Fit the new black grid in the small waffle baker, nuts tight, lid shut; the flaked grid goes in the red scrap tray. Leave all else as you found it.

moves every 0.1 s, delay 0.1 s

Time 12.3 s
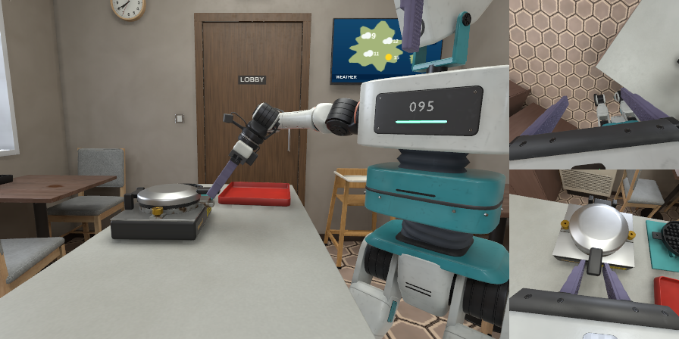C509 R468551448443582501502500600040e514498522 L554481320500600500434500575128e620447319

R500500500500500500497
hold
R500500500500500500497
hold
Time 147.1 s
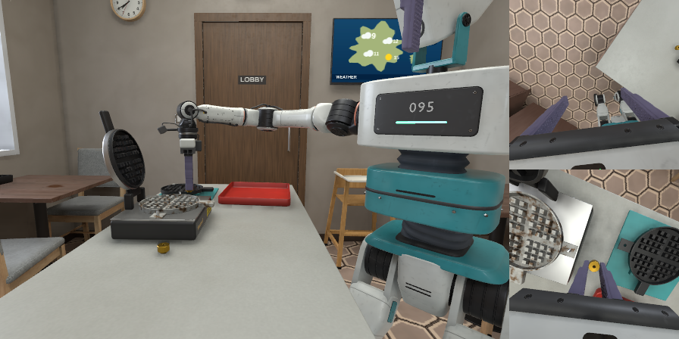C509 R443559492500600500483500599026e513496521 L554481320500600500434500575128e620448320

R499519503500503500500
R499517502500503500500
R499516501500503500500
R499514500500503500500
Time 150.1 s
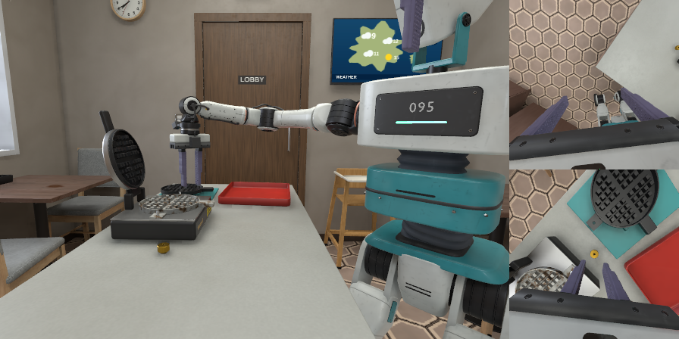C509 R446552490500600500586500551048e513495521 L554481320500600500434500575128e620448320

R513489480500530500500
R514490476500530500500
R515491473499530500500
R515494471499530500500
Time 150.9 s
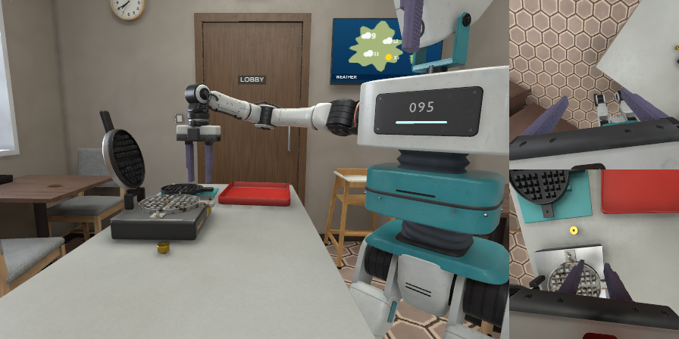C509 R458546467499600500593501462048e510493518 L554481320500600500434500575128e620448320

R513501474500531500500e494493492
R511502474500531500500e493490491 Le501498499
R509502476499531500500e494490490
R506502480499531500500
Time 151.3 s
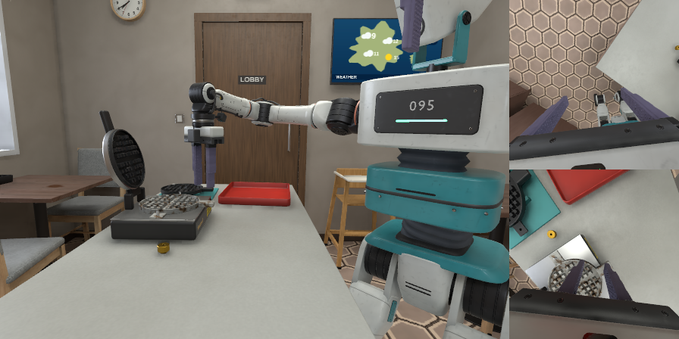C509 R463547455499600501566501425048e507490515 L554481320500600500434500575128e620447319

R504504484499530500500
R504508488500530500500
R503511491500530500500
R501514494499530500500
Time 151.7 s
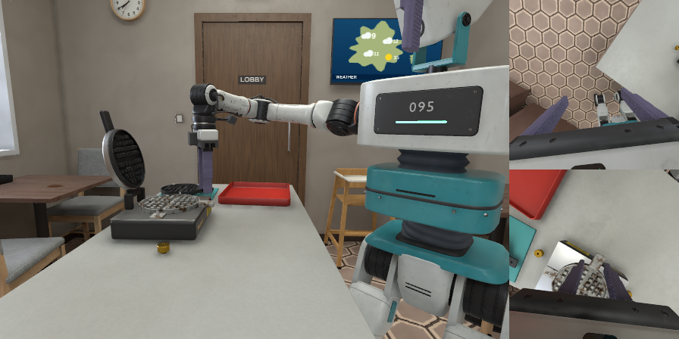C509 R464550450499600501525501403048e505488512 L554481320500600500434500575128e620447320

R499513496499528500500
R499508498500518500500
hold
hold
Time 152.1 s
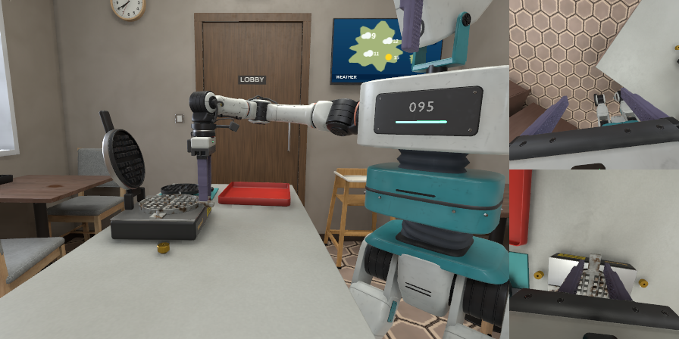C509 R464554448500600501498501400048e505489511 L554481320500600500434500575128e620447320

hold
R500504501500500500494
R500508501
R500509500
R500508500
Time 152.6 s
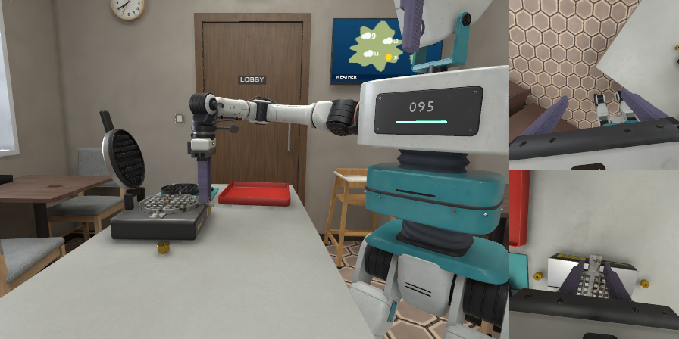C509 R464556449500600501498501400042e505489511 L554481320500600500434500575128e620447320

R500508500
R500508500
hold
R500501499
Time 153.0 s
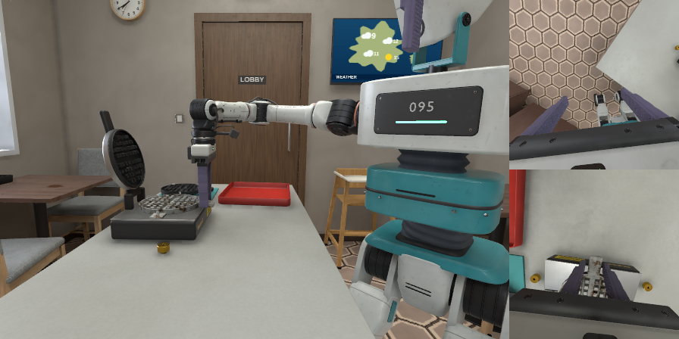C509 R464559449500600501498501400042e505490511 L554481320500600500434500575128e620447320

R500500499500500500460
R500500500500500500460
R500500500500500500460
hold
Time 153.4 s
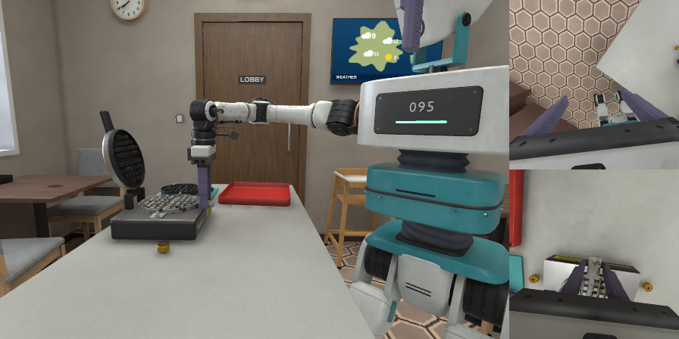C509 R464559448500600501498501400040e505490511 L554481320500600500434500575128e620447320

R500500500500500500470
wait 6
R500499500
R500498500
R499497501
R499495501
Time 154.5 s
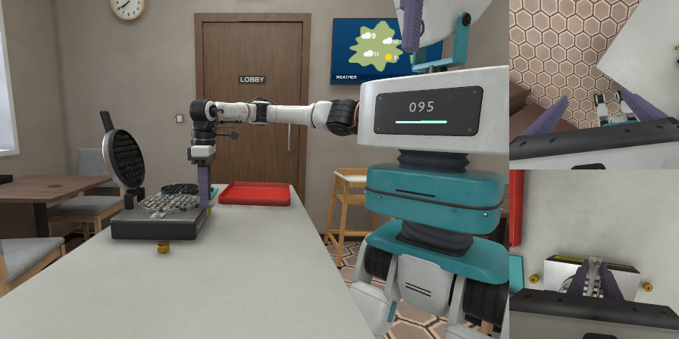C509 R464559448500600501498501400029e505490511 L553481320500600500434500575128e620447320

R500494500
R499495500
R499496500
hold
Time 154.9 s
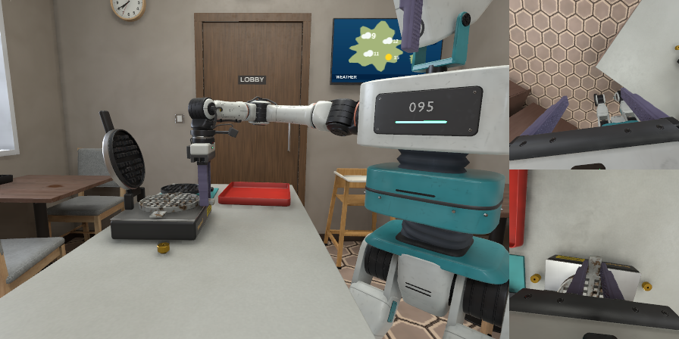C509 R464558449501600501498501400029e505490511 L553481320500600500434500575128e620447320

hold
hold
R500496500500500502500
R500495500
R500496499500500502500
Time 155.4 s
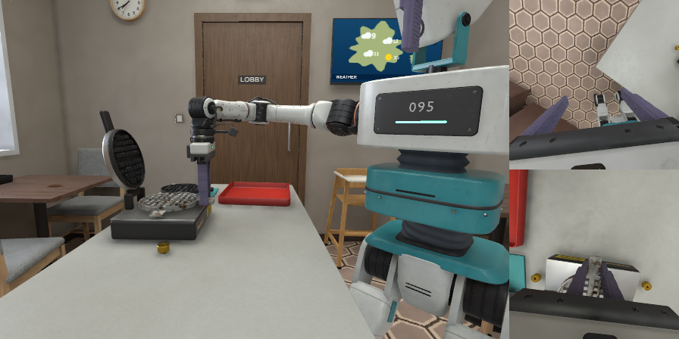C509 R464557449500600501498501400029e505490511 L553481320500600500434500575128e620447320

R500497499500500502500
R500496499
R500496500500500502500
hold
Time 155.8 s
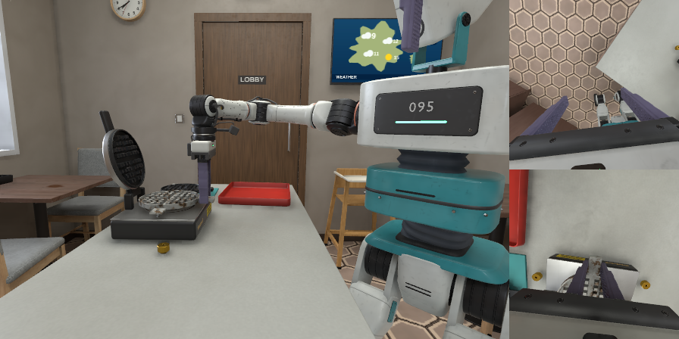C509 R464556448499600501498501400029e505489512 L553481320500600500434500575128e620447320

R499498500
hold
hold
R500498500500500502500
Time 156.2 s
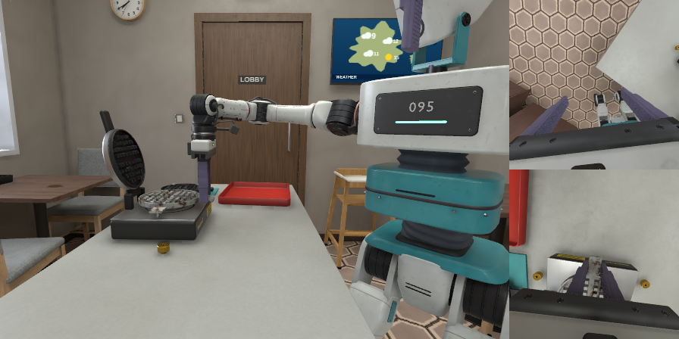C509 R464556448499600501498501400029e505489512 L553481320500600500434500575128e620447320

R500497500
R500496500
R500496500
R500496500
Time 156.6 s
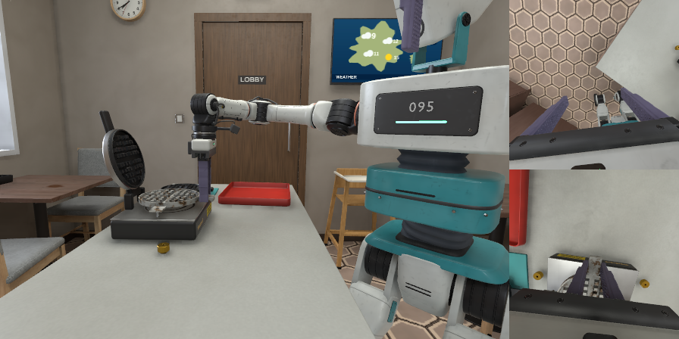C509 R464555448498600501498501400029e505489512 L553481320500600500434500575128e620447320

R500496500
hold
hold
hold
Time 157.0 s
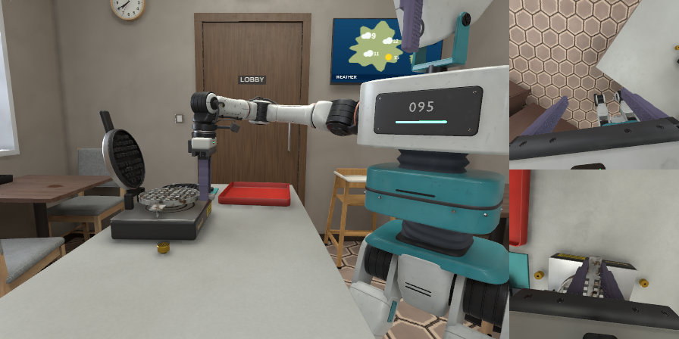C509 R464554449498600501498501400029e505489512 L553481320500600500434500575128e620447320

R501497500
R501495500
R501494499
R503494499
R507493499
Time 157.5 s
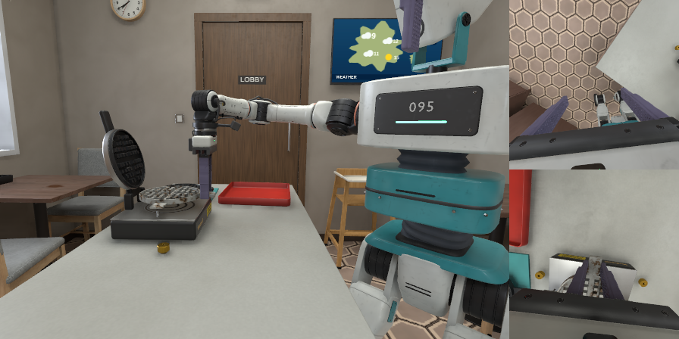C509 R465552448498600501498501400029e505489512 L553481320500600500434500575128e620447320

R512492500
R517492501
R518493502
R512495501
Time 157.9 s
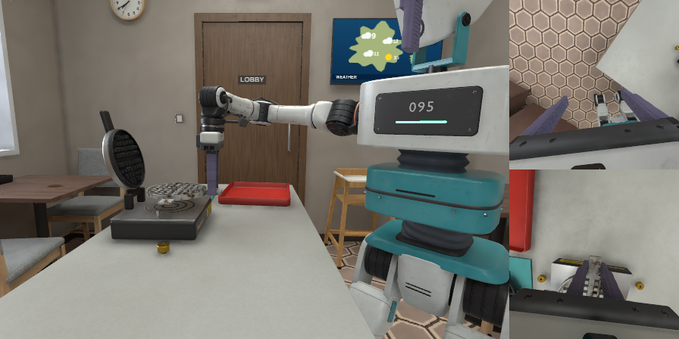C509 R472550449498600501498501400029e507491515 L554481320500600500434500575128e620447320

hold
R500499500
hold
R500499501500501501500
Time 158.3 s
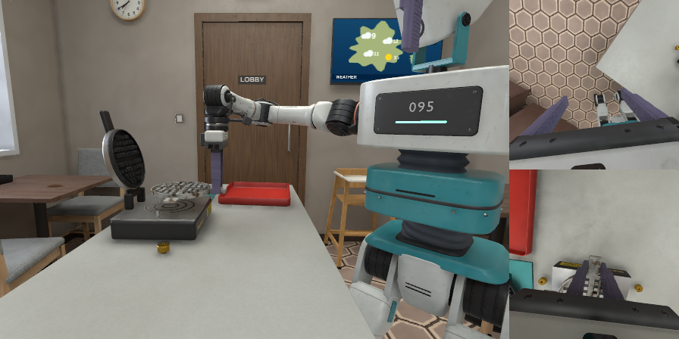C509 R473549449499600501498501400029e507491515 L553481320500600500434500575128e620447320

R502498503500506501500
R505497506500512501500
R507496509500515501500
R508496511500515501500
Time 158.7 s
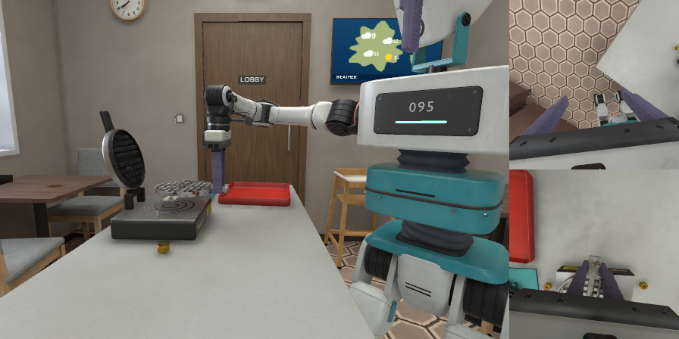C509 R475549451499600501482501402029e509492517 L553481320500600500434500575128e620447320

R508496511500515502500
R508497512500515501500
R508497512500515501500
R507498513500515501500
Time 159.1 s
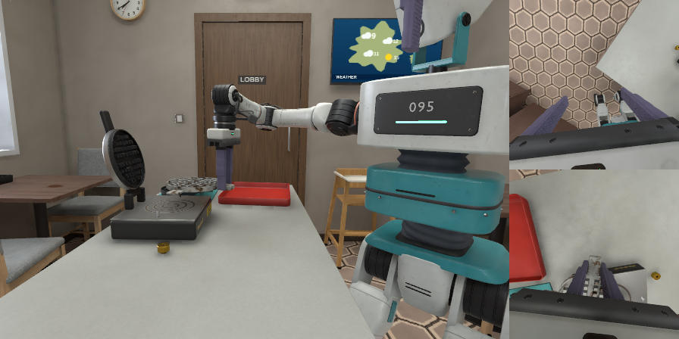C509 R478548456499600501460500408029e513495521 L553481320500600500434500575128e620447320

R507499515500514501500
R507499517500514501500e511512508
R506499518501515501500e511513507
R504499518501515500500e511512508
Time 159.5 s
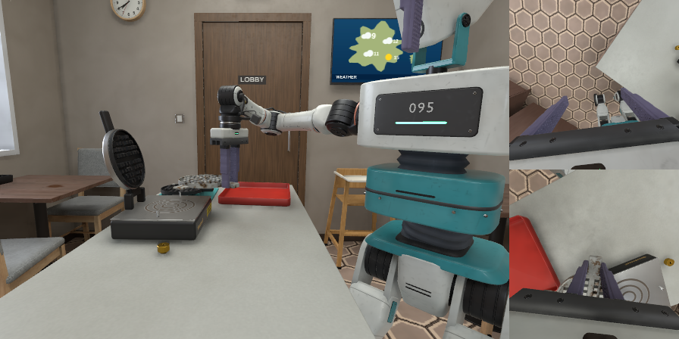C509 R481548463499600501440500420029e519501526 L554481320500600500434500575128e620447320

R504498519501514501500e512511508
R505499521501515501500e514509509
R504499521501515501500e515506510
R503501521501515500500e514505508
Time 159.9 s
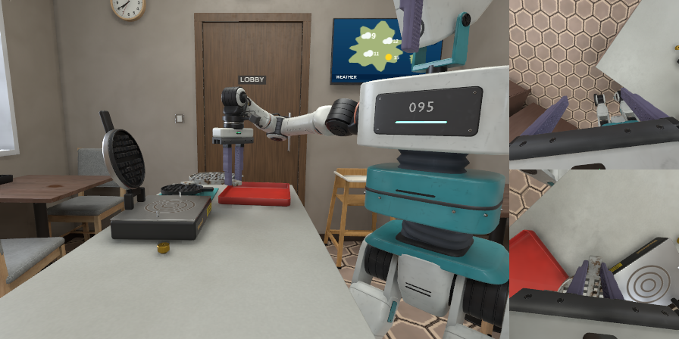C509 R483548472499600501423500436029e525505530 L554481320500600500434500575128e620448320

R503501521501515501500e515504508
R503501522501514501500e517499510
R504501523501514501500e517497509
R504500523501515500500e515498507
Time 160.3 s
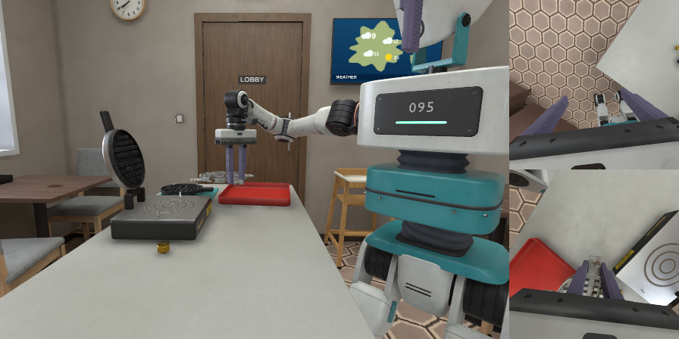C509 R485549482499600500411500455029e533506534 L554481320500600500434500575128e620448320

R502500523501515500500e514496506
R501501522501515501500e516494507
R500502523501515501500e515492506
R501502524502515500500e516492507
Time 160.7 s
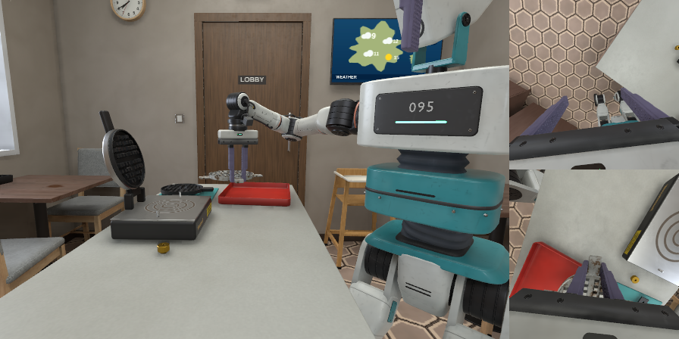C509 R486550492500600500403500477029e541504538 L554481320500600500434500575128e620447320

R501502525502515500500e517490507
R502502527502515501500e518489506
R502502527502515500500e518490506
R502503527502515500500e517488505
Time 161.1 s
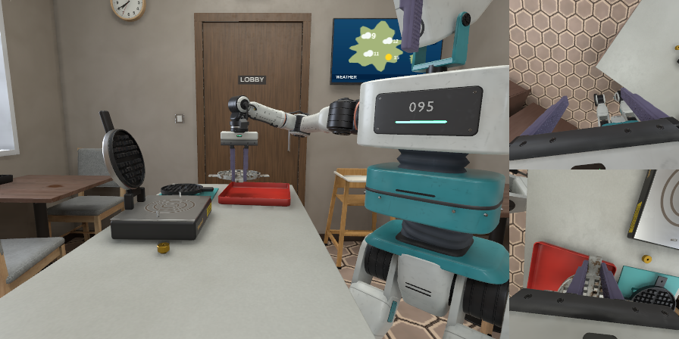C509 R486552503500600501400500501029e550500541 L554481320500600500434500575128e620447319

R501503526502515500500e514486504
R500503524502515500500e512490503
R500504520502515500500
R500505518502515500500
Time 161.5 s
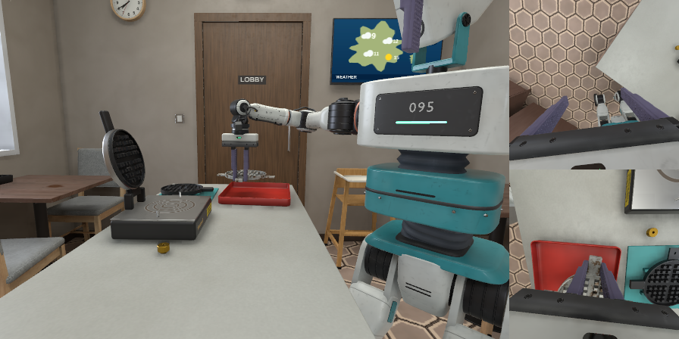C509 R487554513500600501403500524029e555496542 L554481320500600500434500575128e620447320

R500506515502515500500
R500507512501515500500
R501507509501515500500
R501506506502515499500e500502500
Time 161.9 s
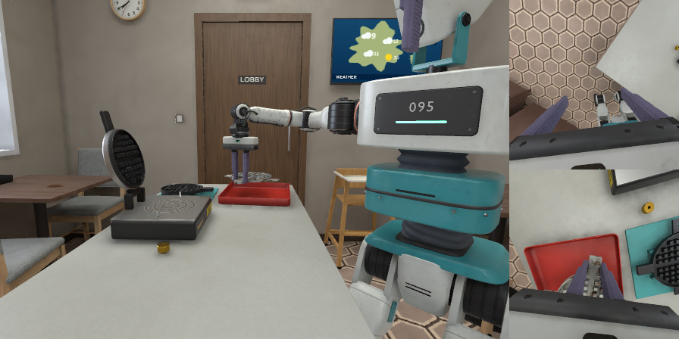C509 R487557519500600501411500546029e558496542 L553481320500600500434500575128e620447320

R501506503502514499500
R500507501501514499500
R501508502501515499500
R501508501501514499500
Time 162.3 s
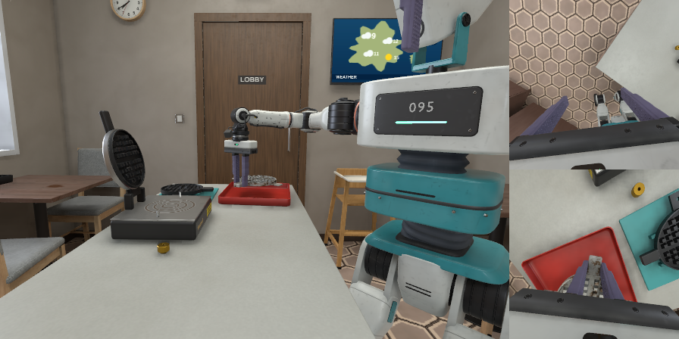C509 R487561520501600501424501565029e558497542 L554481320500600500434500575128e620447320

R501505501501508500500
hold
R501499500501500499500
hold
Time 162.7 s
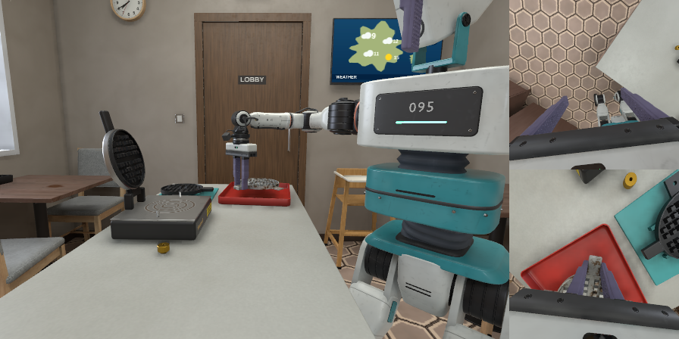C509 R487563520501600501429500570029e559497542 L554481320500600500434500575128e620447320

hold
R500502500
R500506499
R500509499
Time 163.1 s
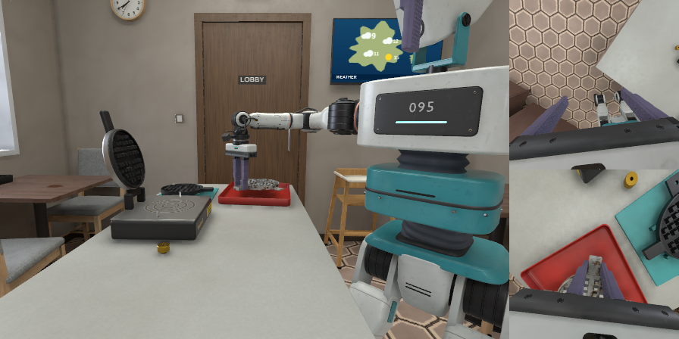C509 R487564520501600501429500570029e558497542 L554481320500600500434500575128e620447320

R500509500e499503500
R500508500e499504500
R500507500
R500507500
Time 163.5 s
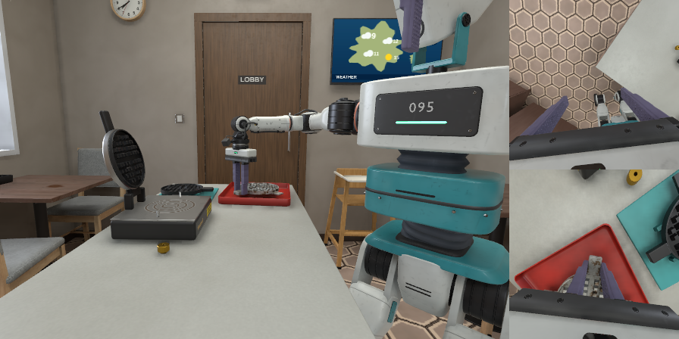C509 R487569519501600500429500570029e558498542 L554481320500600500434500575128e620447320

R501508500
R501506500
R500503500
R501501501
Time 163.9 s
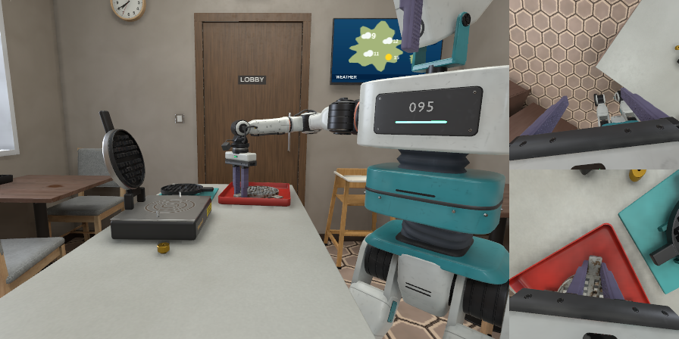C509 R487572519501600501429500570029e558498542 L554481320500600500434500575128e620447320

R501501500
R501501500
R500501500500500499500
R500501500
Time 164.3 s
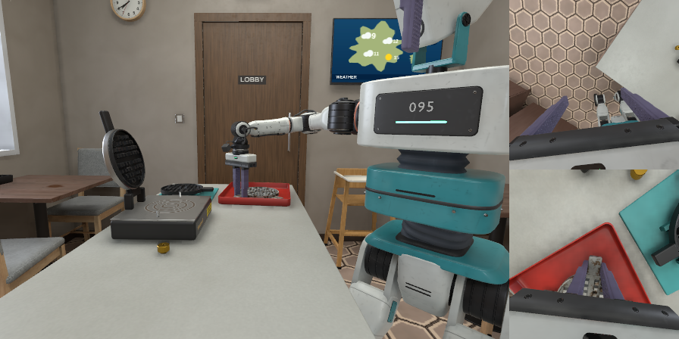C509 R487573519501600500429501570029e558498542 L554481320500600500434500575128e620447320

R500501500
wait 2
R500499500
R500499500499500501518
hold
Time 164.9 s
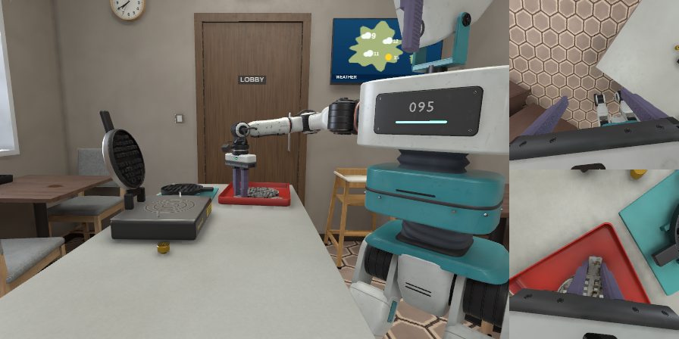C509 R487573520500600500429500570029e558498542 L553481320500600500434500575128e620447320

R500500500500500500500
R500500500
hold
hold
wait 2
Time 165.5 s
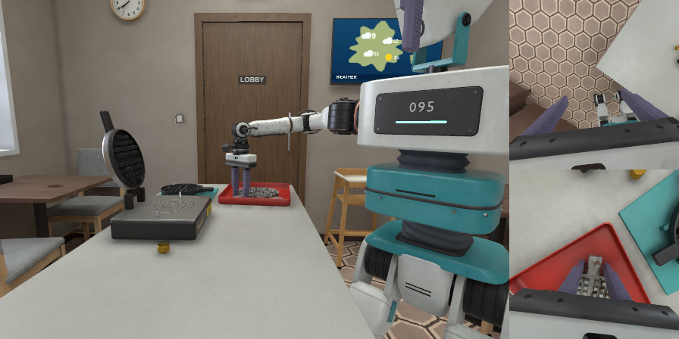C509 R487573520500600500429500570047e558498542 L554481320500600500434500575128e620447320

R500494500500489500500
R500488501500477500500e501501500
R500485501500472500500
R499483501500472500500
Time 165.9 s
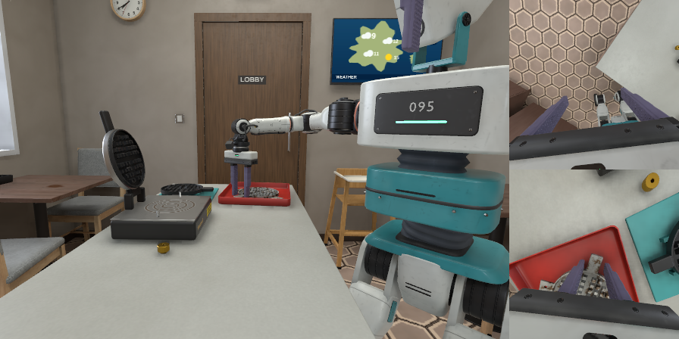C509 R487568520500600500412500548047e559498542 L554481320500600500434500575128e620447320

R497481502500473500500
R494479503500473500500e493498499
R489482504500473499500e490500499
R484487506500473500500e486498498
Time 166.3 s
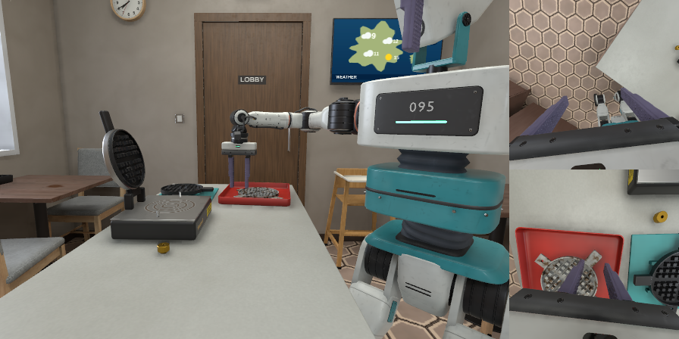C509 R484560521500600500400501509047e556497542 L554481320500600500434500575128e620447320

R480491507500472500500e483497497
R476493509501472500500e480497496
R474495511501473500500e477499494
R473497511500473500500
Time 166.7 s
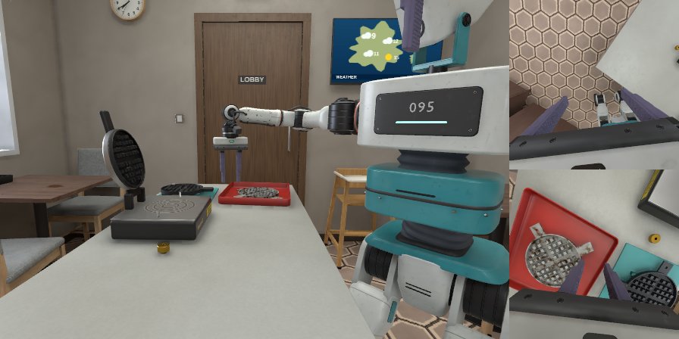C509 R474557525501600500406501467047e547496540 L554481320500600500434500575128e620447320

R474498510500472501500
R474499510501472501500
R473500510501473501500
R473502510500473501500
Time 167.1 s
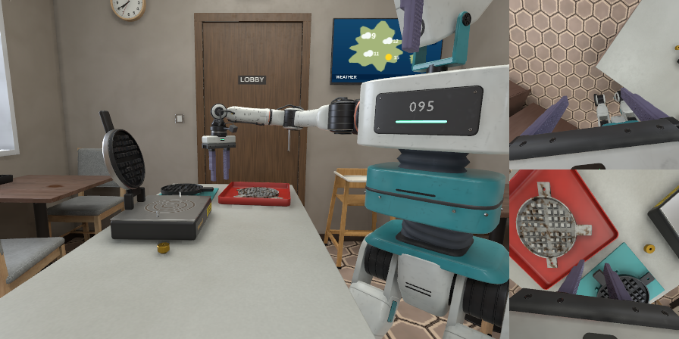C509 R463556530501600500427501431047e537494537 L554481320500600500434500575128e620447319

R476503509500472501500e479502491
R479504508501472501500e481503491
R484505507501473501500
R488507505500473500500
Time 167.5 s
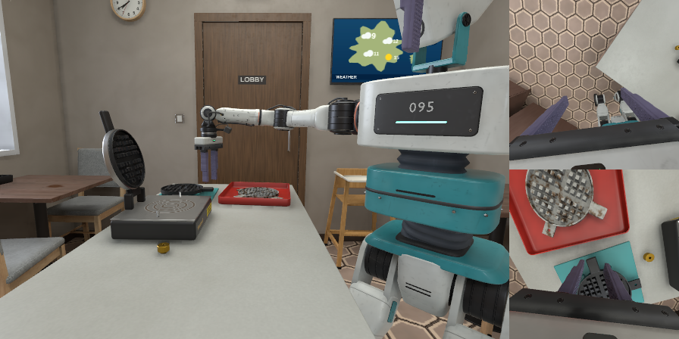C509 R454558533500600500462500408047e528495532 L554481320500600500434500575128e620447320

R492510504500472500500
R494511503501474501500
R497507501501484501500
hold
